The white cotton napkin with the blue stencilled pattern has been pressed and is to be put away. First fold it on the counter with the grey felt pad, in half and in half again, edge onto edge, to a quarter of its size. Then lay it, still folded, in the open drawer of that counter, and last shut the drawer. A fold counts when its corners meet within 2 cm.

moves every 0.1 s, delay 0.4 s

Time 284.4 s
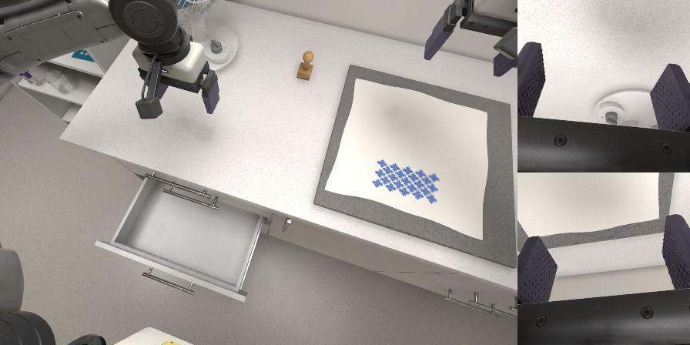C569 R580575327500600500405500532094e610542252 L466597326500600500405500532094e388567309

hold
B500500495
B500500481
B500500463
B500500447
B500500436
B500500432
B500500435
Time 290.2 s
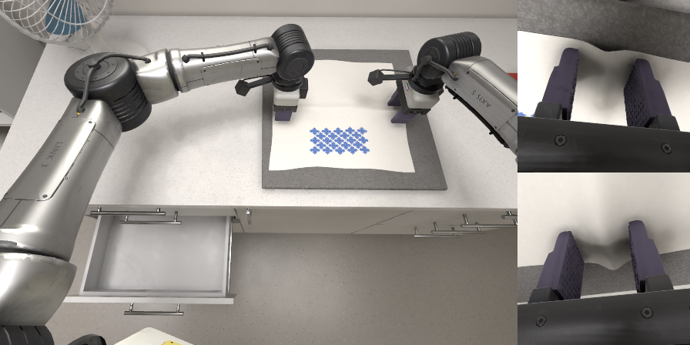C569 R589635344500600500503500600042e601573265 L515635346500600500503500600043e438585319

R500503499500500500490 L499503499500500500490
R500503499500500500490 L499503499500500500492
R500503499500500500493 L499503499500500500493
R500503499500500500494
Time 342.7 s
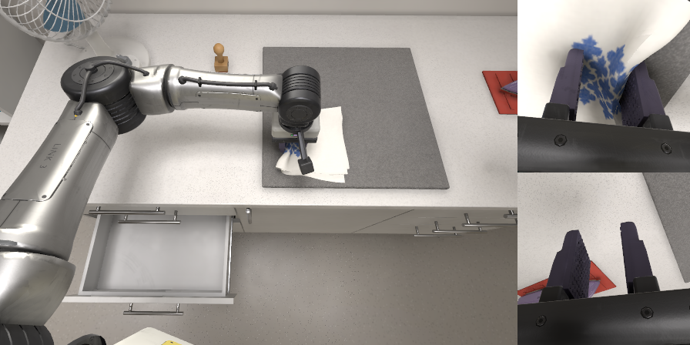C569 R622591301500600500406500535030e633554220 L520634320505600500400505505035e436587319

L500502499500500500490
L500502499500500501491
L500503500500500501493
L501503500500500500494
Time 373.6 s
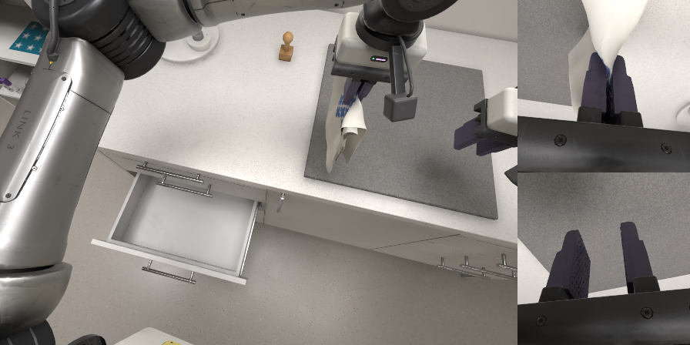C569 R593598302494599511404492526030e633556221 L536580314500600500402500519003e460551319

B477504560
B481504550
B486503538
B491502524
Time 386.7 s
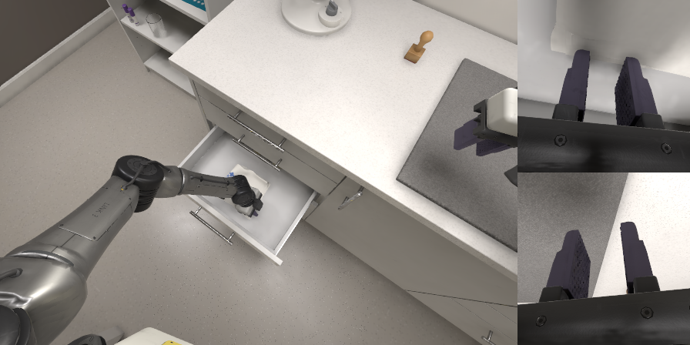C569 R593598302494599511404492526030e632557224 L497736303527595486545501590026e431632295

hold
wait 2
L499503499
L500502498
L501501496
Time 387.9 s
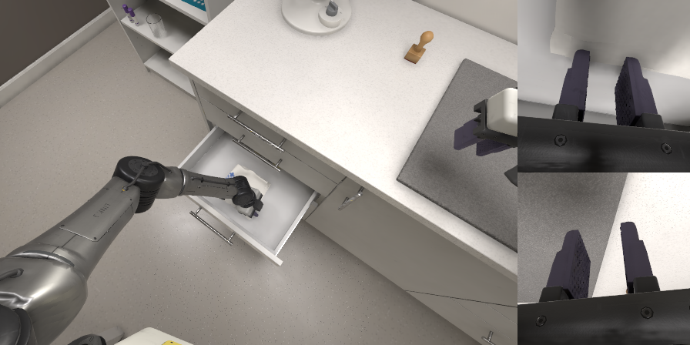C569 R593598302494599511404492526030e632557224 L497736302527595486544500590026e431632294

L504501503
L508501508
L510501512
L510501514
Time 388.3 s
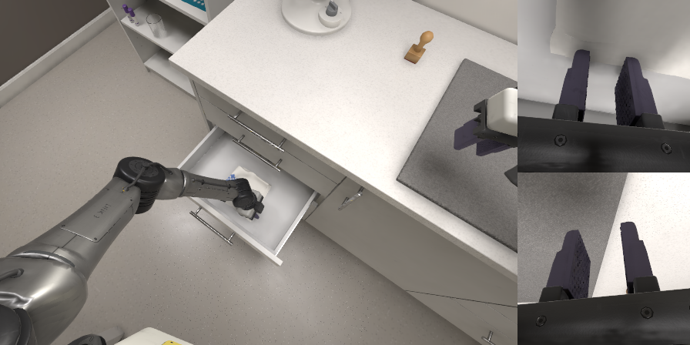C569 R593598302494599511404492526030e632557224 L498736301527595486544500590026e431632294

L509502515
L509501514
L509499512
L508497510500499500500
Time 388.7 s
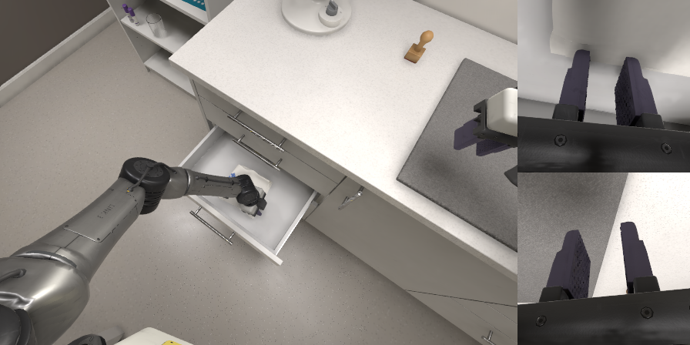C569 R593598302494599511404492526030e632557224 L501736305527595486544501590026e435633294

L504493507500494501500e502493507
L500491503500487503500
L498493501499478505500
L498497500498472506500
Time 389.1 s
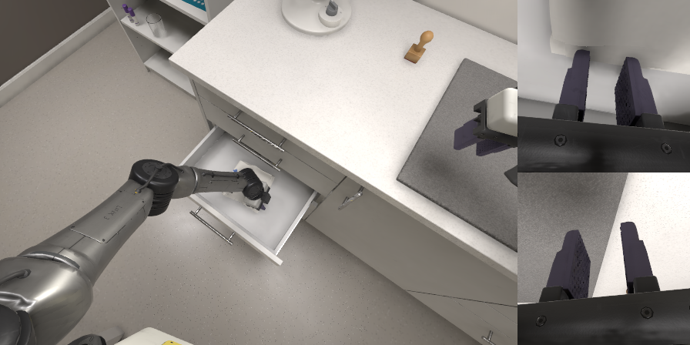C569 R593598302494599511404492526030e632557224 L505735310527595486544501590026e439633293

L498500500498469507500
L498500501498468507500
L498500501498467507500e503500500
L497500501498467507500
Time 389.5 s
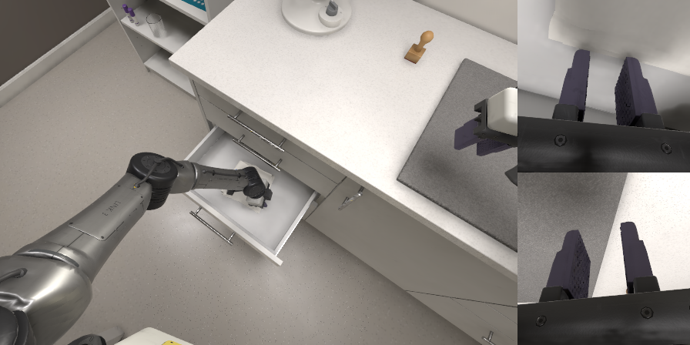C569 R592598302494599511404492526030e632557224 L505733311525596491523503597026e439630296

L498500500498468507500
L498500499498468507500
L497500499498468507500
L497500499498468507500
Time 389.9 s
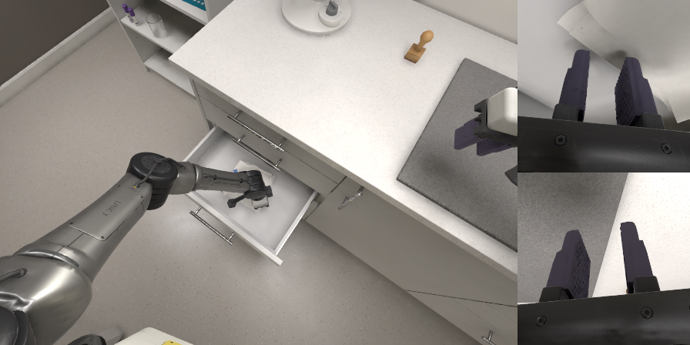C569 R593598302494599511404492526030e632557224 L503733311517599499472506596026e439630296

L497500500497468507500e508502497
L498500499498470507500
L499500500499480505500
hold
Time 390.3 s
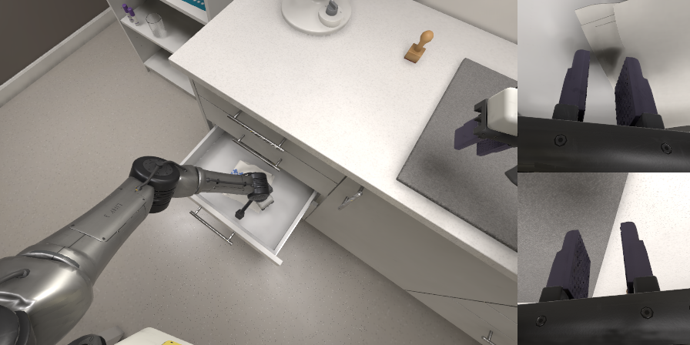C569 R593598302494599511404492526030e632557224 L502733311507600501432504573026e440632294

hold
hold
L500502499501499501487
L500504498501498502500
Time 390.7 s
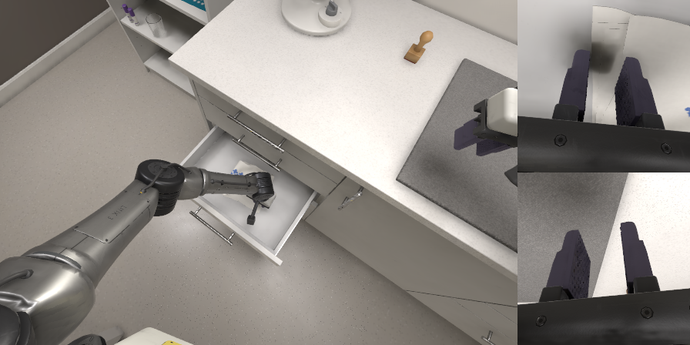C569 R593598302494599511404492526030e632557224 L502733311500600500414500550026e442633293

L499505497502497503500
L499505498502496504500
L499505498502497504500
L500506499501497503500
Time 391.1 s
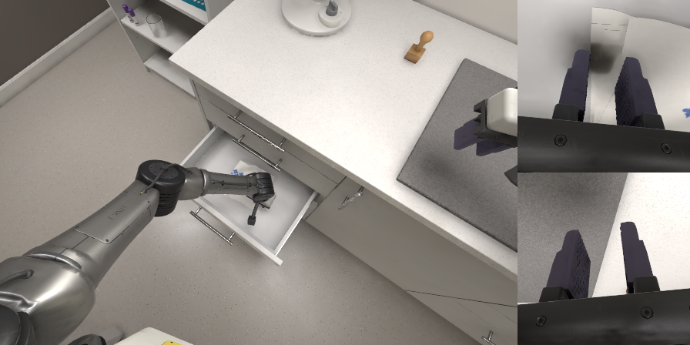C569 R593598302494599511404492526030e632557224 L502733311499600501413498549026e443633293

L500507499
L500507500
L499505500
L500502500
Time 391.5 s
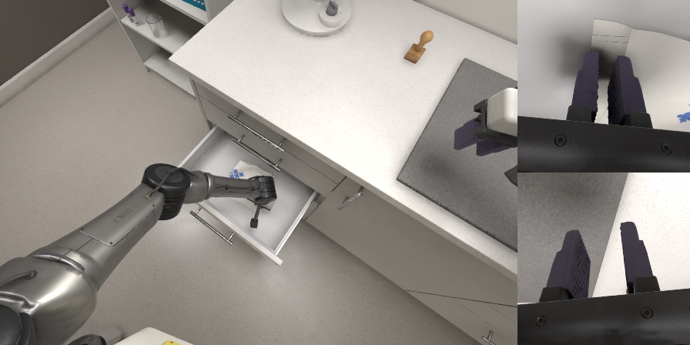C569 R593598302494599511404492526030e632557224 L501735310494600503411493545013e445635291

hold
hold
L499502500500500500496
hold
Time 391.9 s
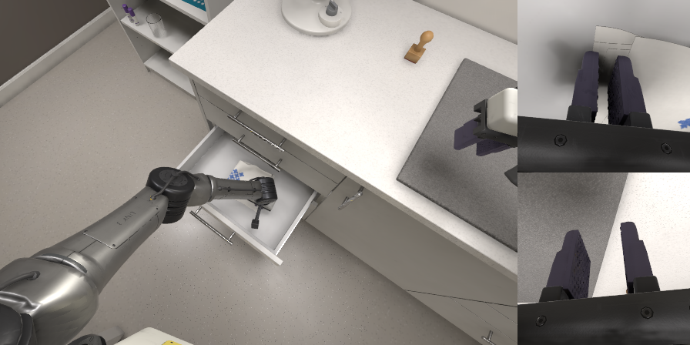C569 R593598302494599511404492526030e632557224 L501737310493600503411492544013e448636290

L499502499500500500496
hold
L499502499500500500497
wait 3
L499502500500500501507
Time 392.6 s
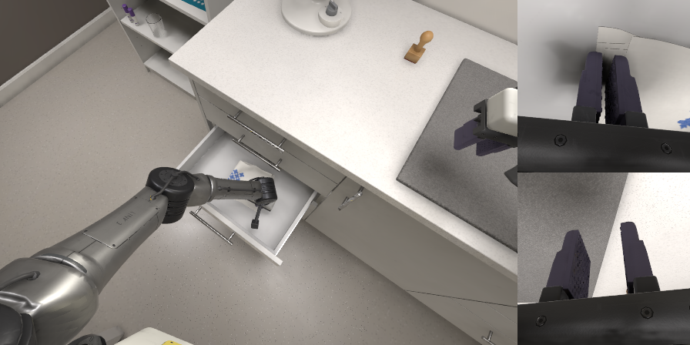C569 R593598302494599511404492526030e632557224 L501737310493600503411493544008e447636290

hold
hold
hold
hold
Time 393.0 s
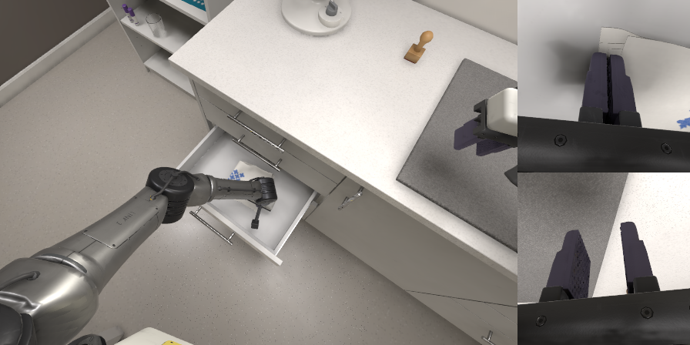C569 R593598302494599511404492526030e632557224 L501737310493600503411493544002e447636290

hold
hold
hold
hold
L499499499
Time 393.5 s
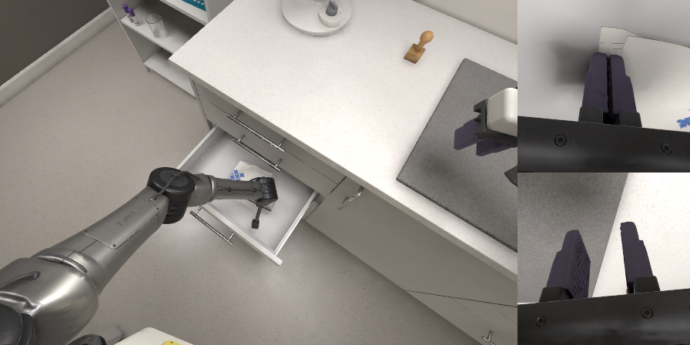C569 R593598302494599511404492526030e632557224 L502737310493600503411492544002e448636289

L498497499500499500500
L496496501501495500497
L494497503501492501500
L495498502500493501500
hold
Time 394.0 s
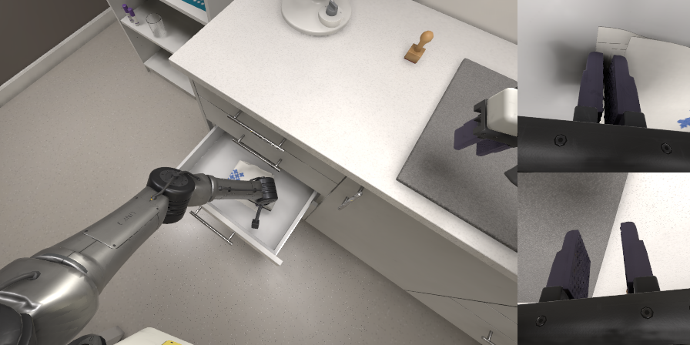C569 R593598302494599511404492526030e632557224 L501737310492600503411492544007e448636290

L500500500500500500504
hold
L500500500
hold
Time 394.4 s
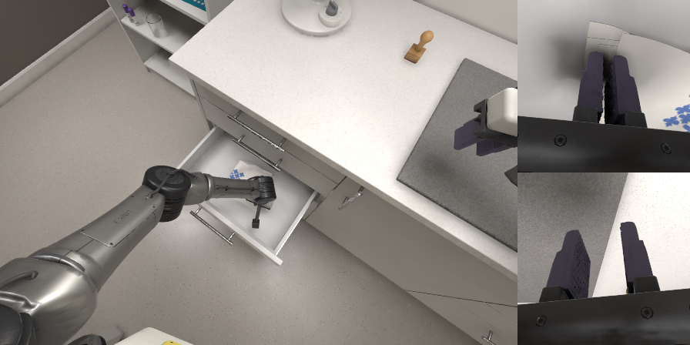C569 R593598302494599511404492526030e632557224 L499736310491600503407491537004e446635290

hold
hold
hold
L500500500500500500516
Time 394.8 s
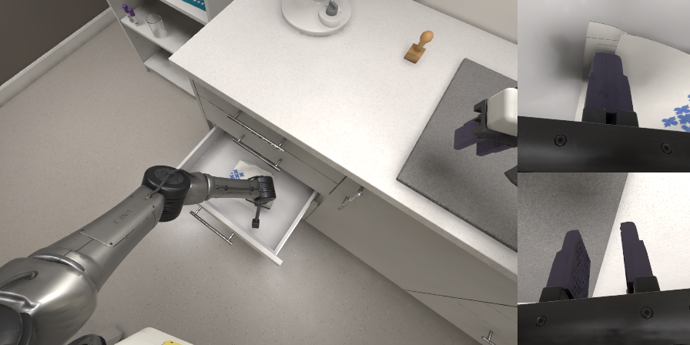C569 R593598302494599511404492526030e632557224 L499736310491600503407491537006e445635290

hold
hold
hold
hold
hold
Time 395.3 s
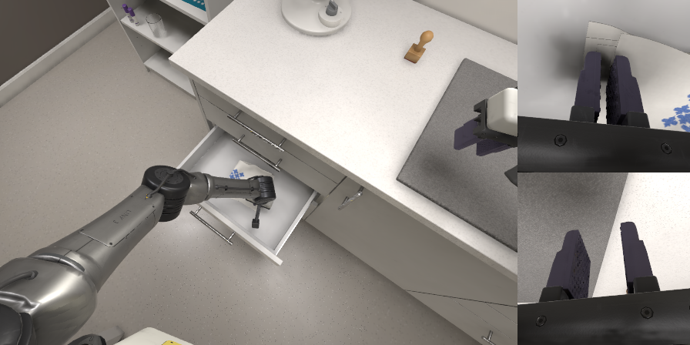C569 R593598302494599511404492526030e632557224 L499736310491600503407491537015e445635290

L500502500
L500505500
L500506499
hold
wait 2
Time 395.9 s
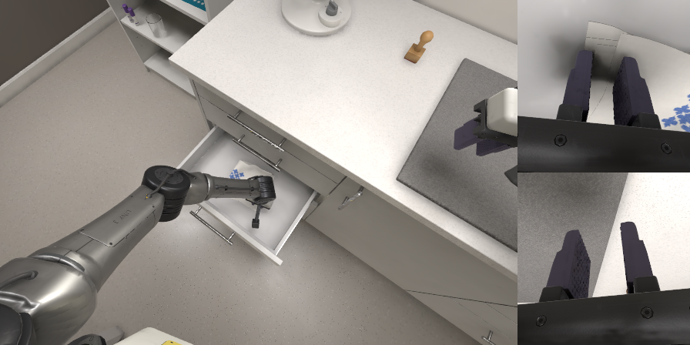C569 R593598302494599511404492526030e632557224 L499736311491600503407491537022e446635290

L500502499500500500490
L499502500500500500490
L499502500500500500490
hold
L499501499
L499501499500500501497
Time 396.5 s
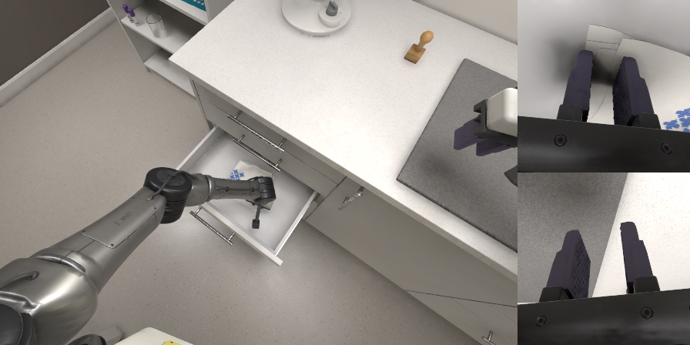C569 R593598302494599511404492526030e632557224 L500737310492600503407491537022e446636290

hold
hold
hold
L501501499
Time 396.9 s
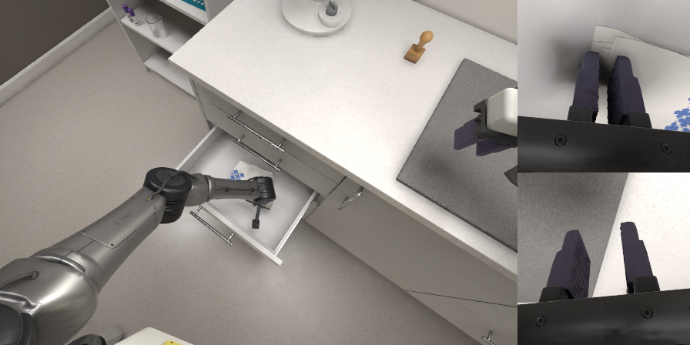C569 R593598302494599511404492526030e632557224 L500737310492600503407491537009e446636290

L503501498
L504501498
hold
hold
L501501499
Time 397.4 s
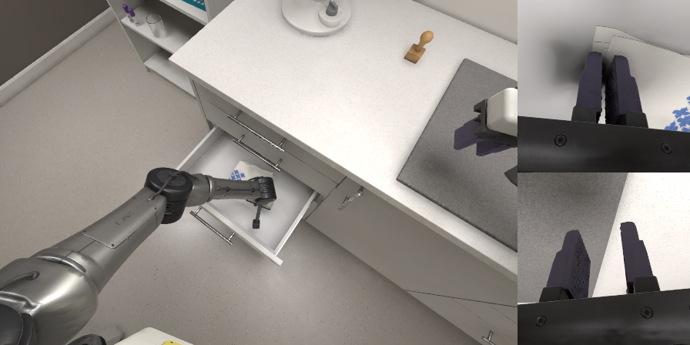C569 R593598302494599511404492526030e632557224 L500737310491600503407491537008e447636289

hold
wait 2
L500497499
L499493499
L497488499497504498500
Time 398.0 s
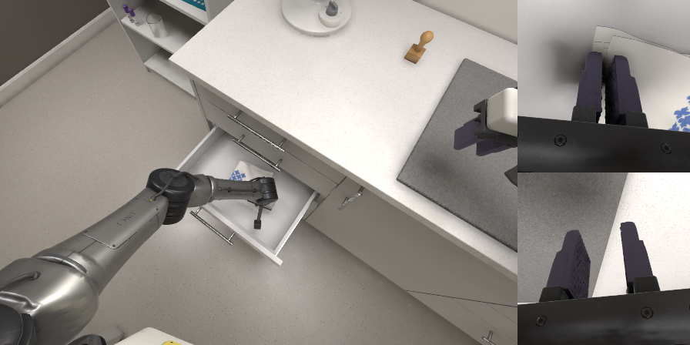C569 R593598302494599511404492526030e632557224 L501737310491600503407490537008e448636289

L494486499495507497500
L491485499493510496500e481489514
L491486498493511497500
L494491498495507498500
hold
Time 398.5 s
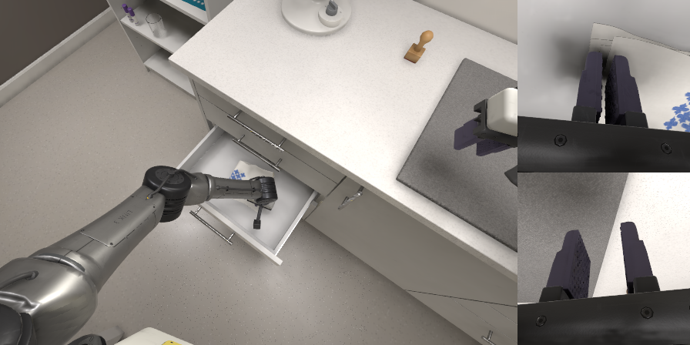C569 R593598302494599511404492526030e632557224 L500734309493600501409493540008e442634292

hold
hold
hold
hold
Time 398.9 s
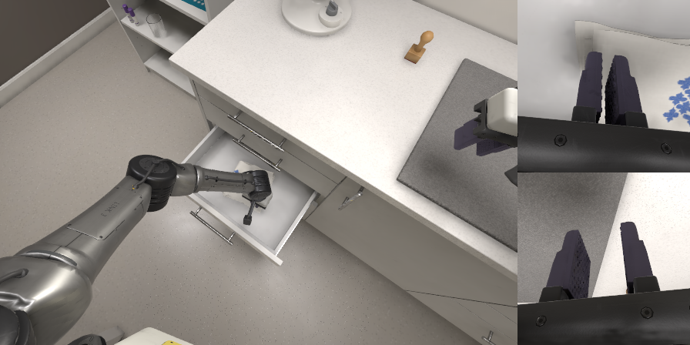C569 R592598302494599511404492526030e632557224 L497729309496600494414500550008e438631295

L502505501502497501514
L505510501504493502500
L507512501505491503500
L507511501505491503500
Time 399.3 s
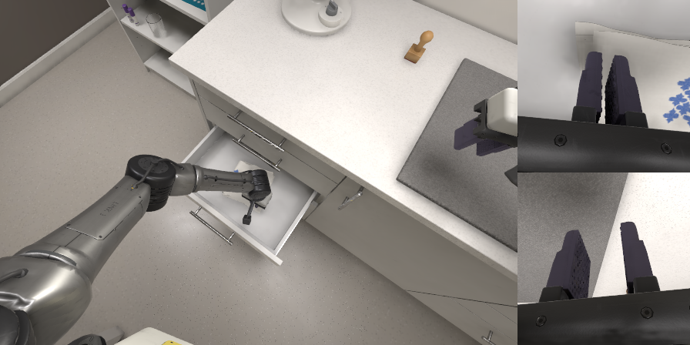C569 R593598302494599511404492526030e632557224 L497729309496600494414500550008e438631295

L505511502505492502500
L503510501504494502500
L501508501503497501500
L501507500
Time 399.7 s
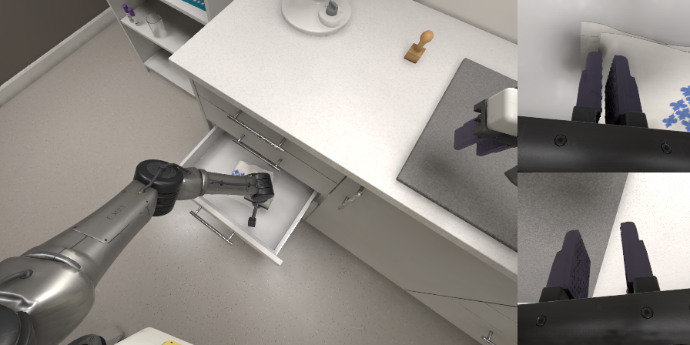C569 R593598302494599511404492526030e632557224 L499733309493600499409495542011e442633293

hold
hold
hold
hold
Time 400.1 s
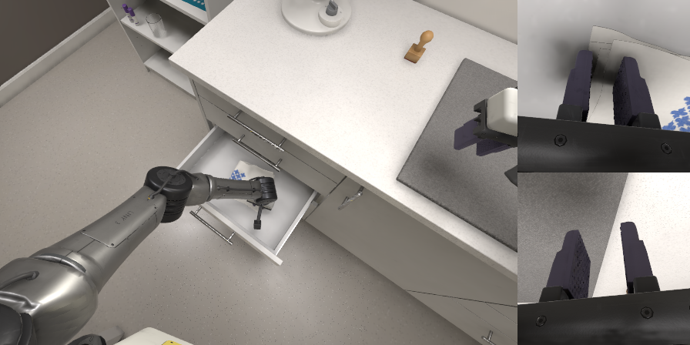C569 R593598302494599511404492526030e632557224 L500737310491600503407491535022e447636290

L500501500500500500490
hold
hold
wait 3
L499501499500500500497
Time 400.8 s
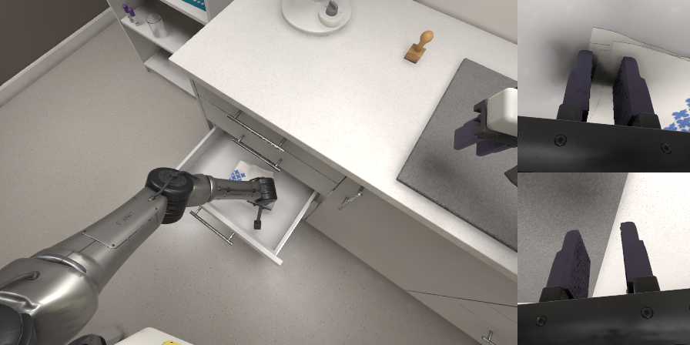C569 R593598302494599511404492526030e632557224 L501737310492600503407491535022e447636289

hold
hold
L501501499
L503501498
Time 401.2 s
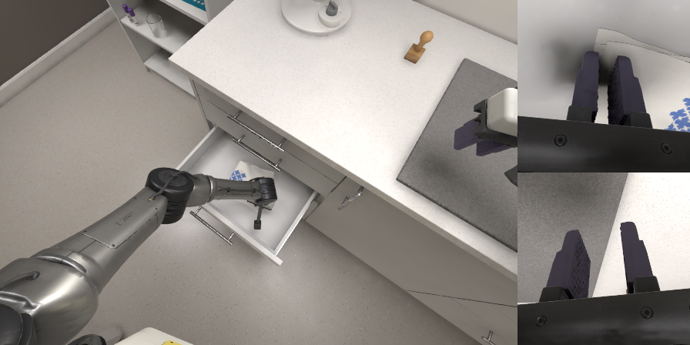C569 R593598302494599511404492526030e632557224 L501737310492600503407491535011e447636289

L503501498
L503501498499500500504
hold
hold
L500501499500500500500
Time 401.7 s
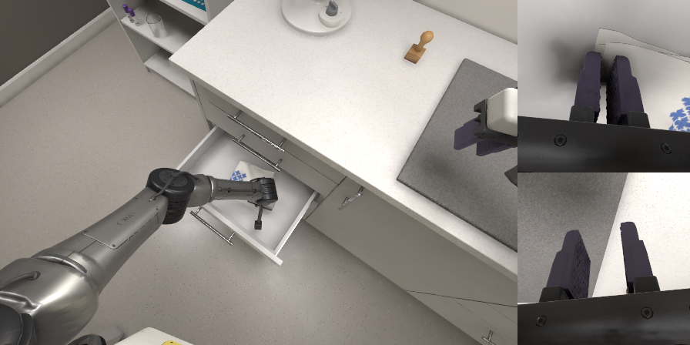C569 R593598302494599511404492526030e632557224 L501737310492600504407491535010e448636289

L500501499500500500504
L500501499500500500497
L500501499
hold
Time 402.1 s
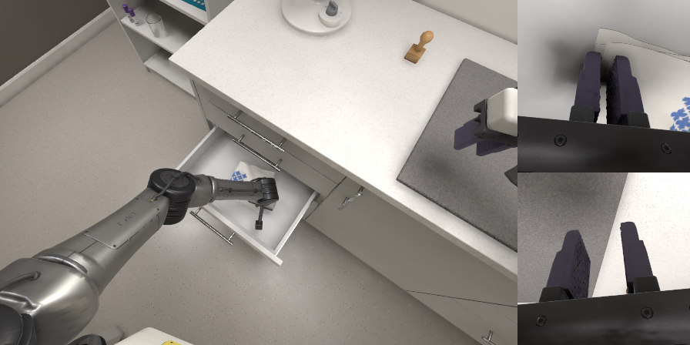C569 R593598302494599511404492526030e632557224 L502737309491600503407491535014e448636289

hold
hold
hold
L500497499
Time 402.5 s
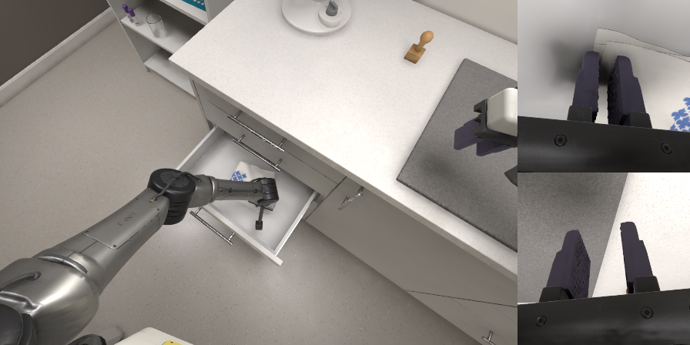C569 R593598302494599511404492526030e632557224 L502737309491600503407491535012e448636289

L499492499
L495488499497504499500
L492486500494509497500
L489486500493512496500
L489486500493512496500
L493491499
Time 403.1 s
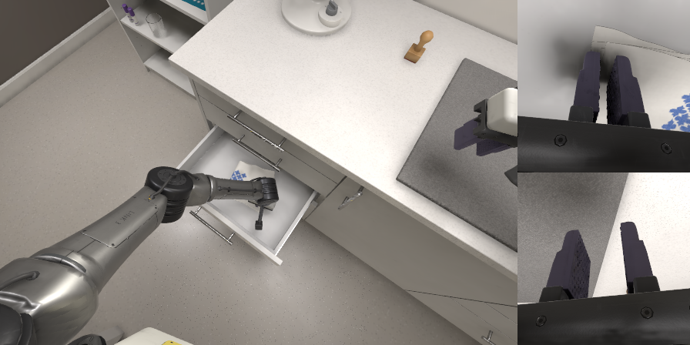C569 R593598302494599511404492526030e632557224 L502735309492600503407491535011e447636290

hold
hold
hold
hold
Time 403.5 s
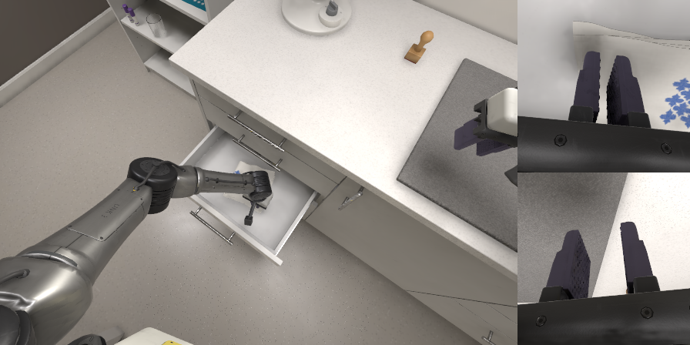C569 R592598302494599511404492526030e632557224 L497729309496600494413500550011e439632294

hold
L495479501504503497489e481486513
L490458502508505495500
L485445505510505494500
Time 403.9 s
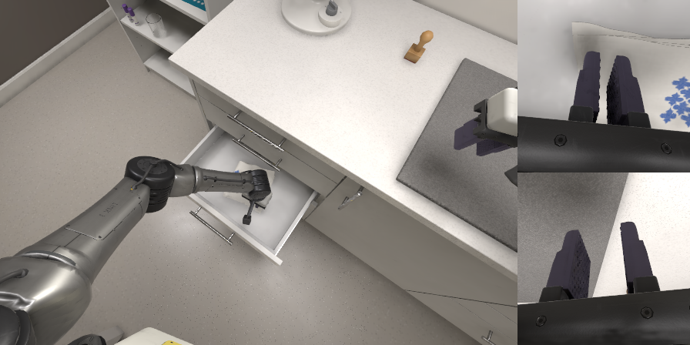C569 R593598302494599511404492526030e632557224 L497729309496600494414500550011e437632295

L484447502510505493500
L481453496512505492500
L475463489513504491500
L467477481514502490500
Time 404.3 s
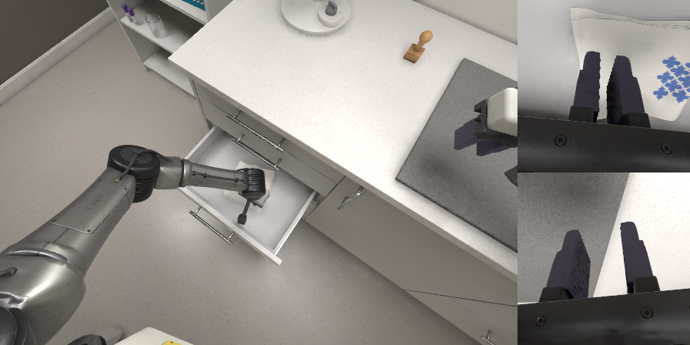C569 R593598302494599511404492526030e632557224 L495718309501600501416500554007e430627299

L461489475515501489500e446498479
L459496470516500489500
L459498469516500488500
L458500469515500488500
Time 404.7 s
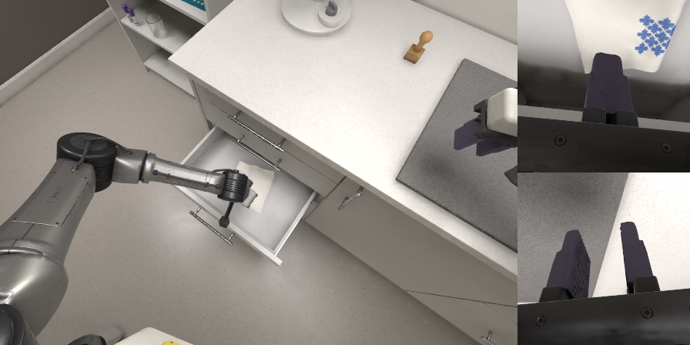C569 R593598302494599511404492526030e632557224 L484700306515597521419500559000e405618300

L459503470515500489500
L466512475516500489500e469506463
L476524482516500488500e483513467
L488537490516500488500e499524471
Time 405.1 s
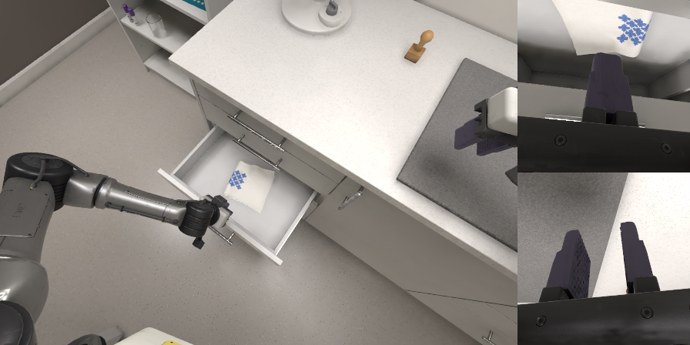C569 R593598302494599511404492526030e632557224 L467698294530586541419500559000e383618287

L496545495515500489500e511531474
L503541502512501492500
L507531508508501495500
L505516508504500497500
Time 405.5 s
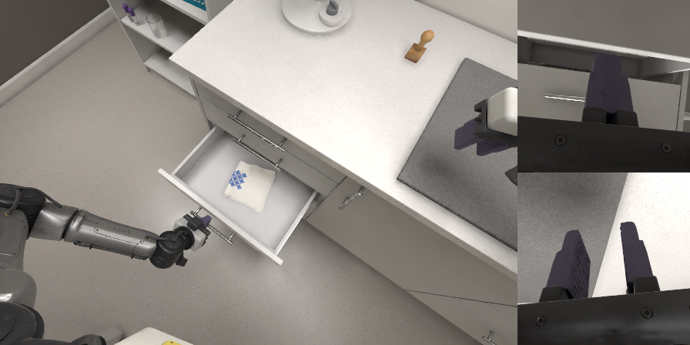C569 R592598302494599511404492526030e632557224 L457707286542569558419500559000e375624273

L502505504
hold
hold
L502500503
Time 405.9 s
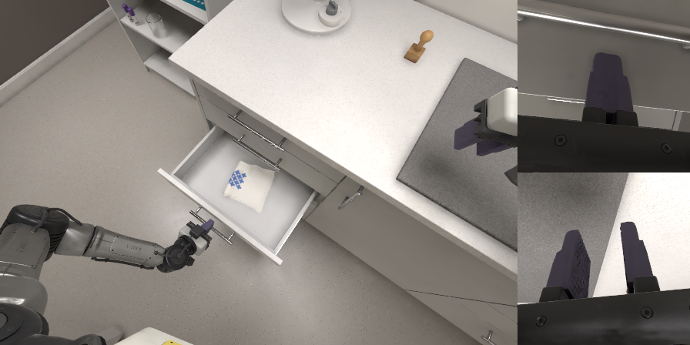C569 R593598302494599511404492526030e632557224 L458721288549557566420500560000e382634268

L505500507
L506500509
L506500509
L506500509
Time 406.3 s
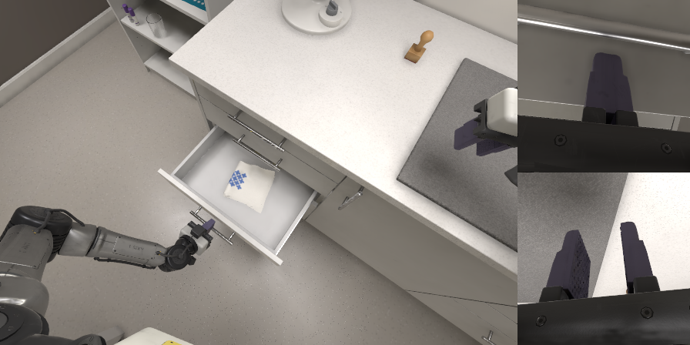C569 R593598302494599511404492526030e632557224 L458721288549557566420500559000e382634267

L508500511
L510500514
L512500516
L513500517e510501510
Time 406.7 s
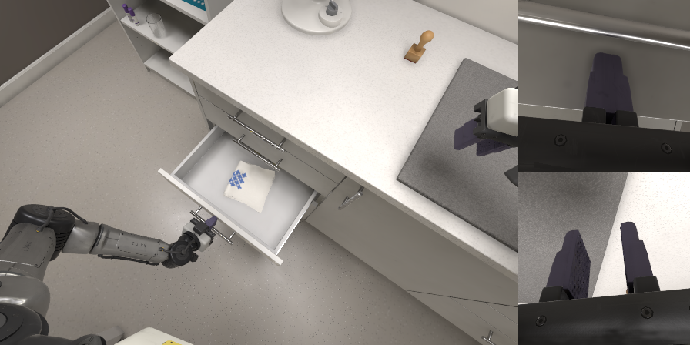C569 R592598302494599511404492526030e632557224 L460721291549558566420500559000e383634269

L513499518
L515499521
L517499523
L519499526
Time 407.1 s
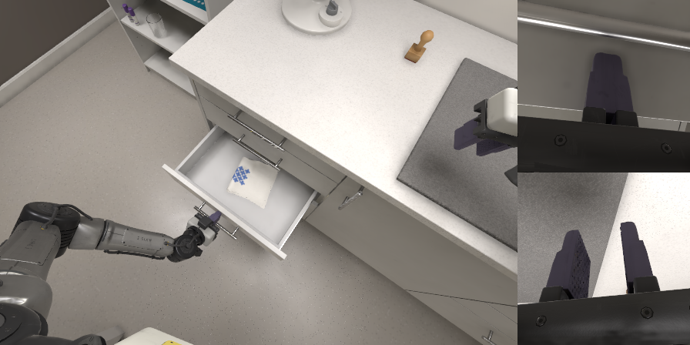C569 R592598302494599511404492526030e632557224 L464721295549558566420500559000e385635270

L520499527
L521499529e519501514
L522499530
L523499531
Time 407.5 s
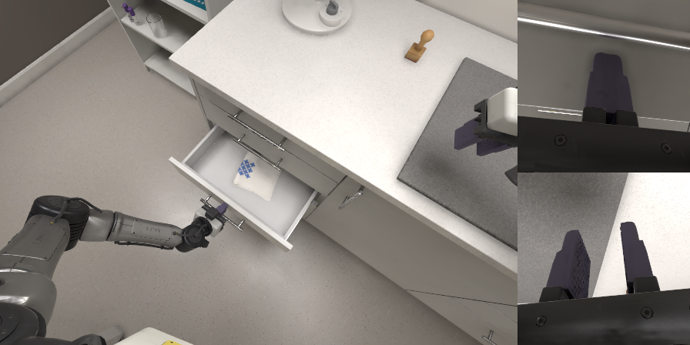C570 R592598302494599511404492526030e632557224 L469721303549558566420500559000e390635274

L523499532
L523499532
L523499532e525500514
L523499532e526499514
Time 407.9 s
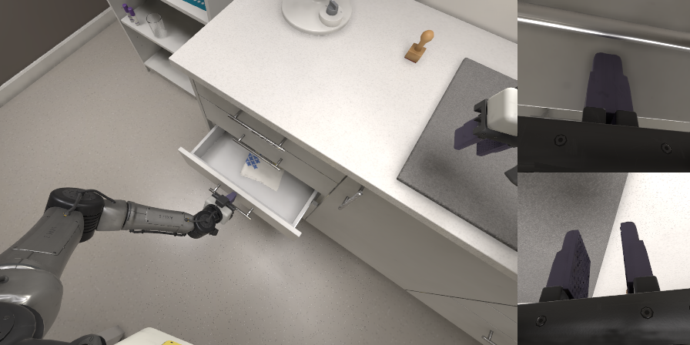C569 R592598302494599511404492526030e632557224 L479721315549558566420500559000e399636280

L523499531e527500512
L522499530e526500510
L520499528
L518499524
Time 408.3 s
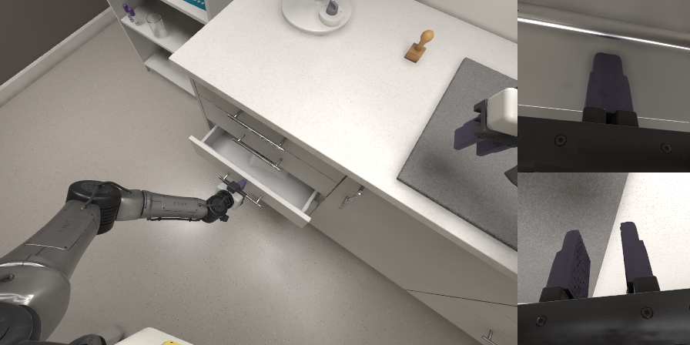C569 R592598302494599511404492526030e632557224 L488721328549558566420500559000e409637285

L516500521
L513500518
L510499514
L508499510
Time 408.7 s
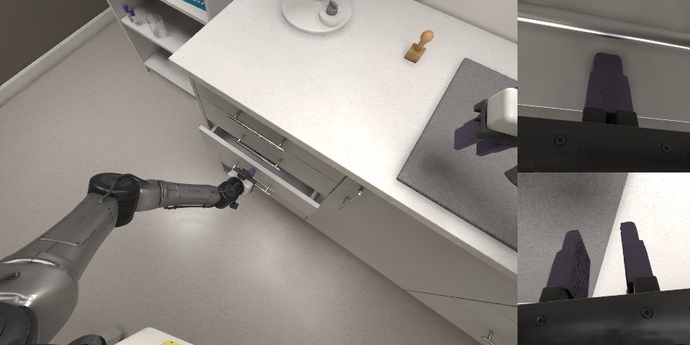C569 R592598302494599511404492526030e632557224 L495721338549558566420500559000e416637287

L506500508
hold
hold
hold
